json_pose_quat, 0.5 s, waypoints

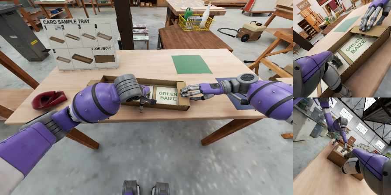R 498 -232 851, 3 45 -89, 6 89 45, 46, tips 15 62 114, 23 122 116, 7 125 118, -14 122 115. L 461 28 859, -4 1 -100, -96 27 4, 81, tips 15 1 124, 21 -94 125, 4 -95 125, -13 -95 122. Base. Camera 170 4 1274, 62 3 -78, 4 -100 0
{"right": {"position": [0.498, -0.232, 0.851], "rotation": [0.009, 0.035, 0.972, 0.231], "gripper": 0.046, "thumb": [0.015, 0.062, 0.114], "index": [0.023, 0.122, 0.116], "middle": [0.007, 0.125, 0.118], "ring": [-0.014, 0.122, 0.115]}, "left": {"position": [0.461, 0.028, 0.859], "rotation": [0.012, 0.603, -0.798, -0.017], "gripper": 0.081, "thumb": [0.015, 0.001, 0.124], "index": [0.021, -0.094, 0.125], "middle": [0.004, -0.095, 0.125], "ring": [-0.013, -0.095, 0.122]}, "base": [0.000, 0.000, 0.000]}

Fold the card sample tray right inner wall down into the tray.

{"right": {"position": [0.498, -0.237, 0.850], "rotation": [0.005, 0.039, 0.987, 0.156], "gripper": 0.031, "index": [0.023, 0.118, 0.118], "middle": [0.007, 0.120, 0.121], "ring": [-0.015, 0.120, 0.117]}, "left": {"position": [0.460, 0.028, 0.852], "rotation": [0.022, 0.602, -0.797, -0.027], "gripper": 0.082, "index": [0.022, -0.095, 0.125], "middle": [0.004, -0.096, 0.127]}}
